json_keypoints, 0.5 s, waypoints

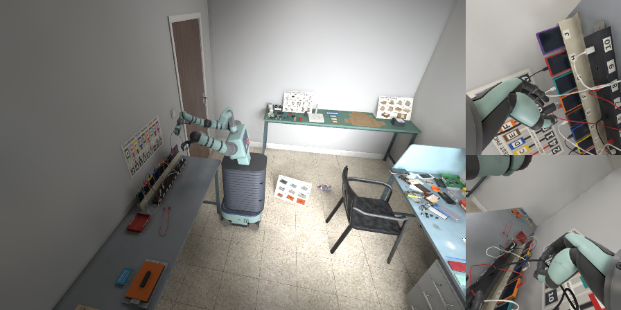R 578 187 1150, 14 37 -92, 7 92 38, 0, tips 15 31 91, 16 43 92, 6 37 54. L 536 174 1006, 35 80 -49, -92 40 0, 28, tips 13 -19 104, 18 -59 106, 3 -60 105. Base. Camera -266 1883 2147, 16 -82 -55, -98 -19 -1
{"right": {"points": [561.6, 143.2, 1260.5, 577.3, 177.8, 1146.2, 578.7, 196.3, 1153.7], "thumb": [14.7, 31.3, 90.7], "index": [15.9, 42.8, 92.2], "middle": [5.5, 37.5, 54.2]}, "left": {"points": [493.3, 78.0, 1065.2, 513.5, 183.3, 1006.3, 557.6, 164.0, 1006.5], "thumb": [12.9, -18.8, 104.4], "index": [18.0, -59.4, 105.8], "middle": [3.2, -59.7, 105.5]}, "base": [0.0, 0.0, 0.000]}

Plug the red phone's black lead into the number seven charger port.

{"right": {"points": [561.6, 143.7, 1260.4, 577.2, 178.3, 1146.2, 578.6, 196.8, 1153.7], "thumb": [14.6, 35.8, 88.6], "index": [16.7, 37.6, 89.0]}, "left": {"points": [490.7, 81.4, 1062.9, 521.4, 183.5, 1004.7, 554.9, 166.8, 1005.0], "thumb": [12.9, -24.3, 104.3], "index": [18.0, -51.0, 105.6], "middle": [3.2, -53.6, 105.3]}, "base": [0.0, -0.4, 0.000]}
